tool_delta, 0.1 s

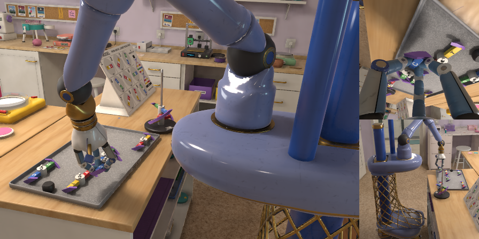R -203 440 717, 8 96 28, -96 0 27, 6, tips 0 -22 146, 5 2 146, -5 2 146. Base. Camera 1270, 2 38 93, 100 -4 0

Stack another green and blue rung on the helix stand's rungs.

R460501489503500509512t500522488i473485477m526485477 B500500500
